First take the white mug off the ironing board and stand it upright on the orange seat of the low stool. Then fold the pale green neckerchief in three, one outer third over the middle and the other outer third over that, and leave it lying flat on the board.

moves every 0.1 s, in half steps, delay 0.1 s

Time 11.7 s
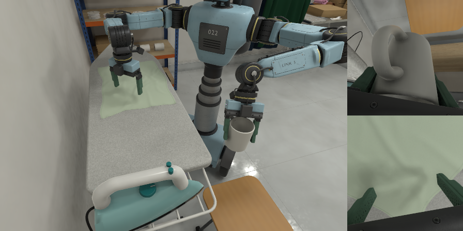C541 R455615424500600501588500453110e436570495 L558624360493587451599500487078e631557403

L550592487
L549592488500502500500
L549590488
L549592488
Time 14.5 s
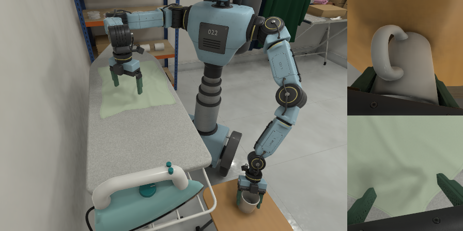C541 R455615424500600500588500453110e436569495 L588721351491586450598500483078e620614411

hold
hold
L500508504
L500504504502502501532
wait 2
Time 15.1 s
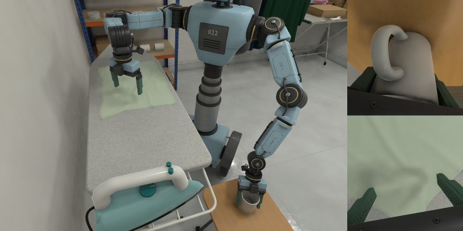C541 R455615424500600501588500453110e436569495 L587722351491586451598500482085e621614411

L500498500
L499496502
L502478511
L505454521e544456484
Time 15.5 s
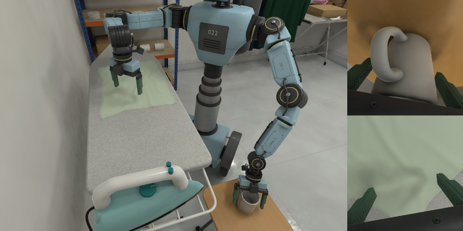C541 R455615424500600501588500453110e436569495 L588722351491587451598500482110e621613411

L505430526
L505414527
L504402525
L501394520e557428496
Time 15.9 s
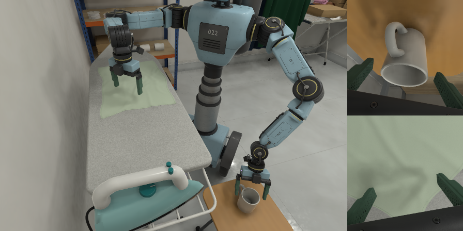C541 R455615424500600501588500453110e436569495 L589708357491587451598500482110e633602408

L501392513500500500500e551430500
L503394510e547434505
L504408508e541448509
L500426504e531462509
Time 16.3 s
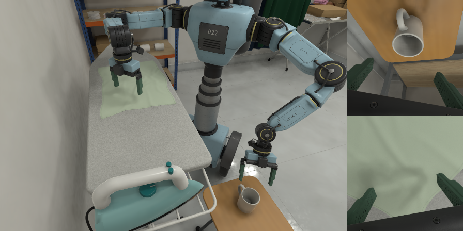C541 R455615424500600501588500453110e436569495 L589684361491587451598500482110e645587408

L499458502e514476503
Le504494501
hold
hold
